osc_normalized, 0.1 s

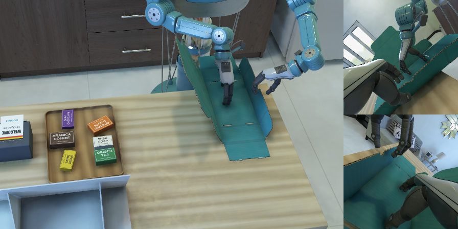R 478 -1 816, 1 0 -100, 100 -9 1, 86, tips 15 -5 125, 21 95 126, 4 99 125. L 544 117 877, 0 -29 -96, 1 96 -29, 39, tips 15 -20 124, 21 -74 125, 4 -74 125. Base. Camera 1845 -529 2222, -67 16 -73, 18 98 5

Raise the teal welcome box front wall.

[0.000, 0.000, 0.000, 0.000, 0.000, 0.000, -0.50, 0.000, -0.006, -0.003, 0.000, 0.000, 0.000, -0.006, 0.005, 0.000, -0.003, -0.016, -0.052, 0.000, 0.000, 0.000, 0.18, 0.000, 0.000, 0.000, 0.000, 0.000, 0.000, 0.000, 0.000, 0.000, 0.000, 0.000, 0.000]
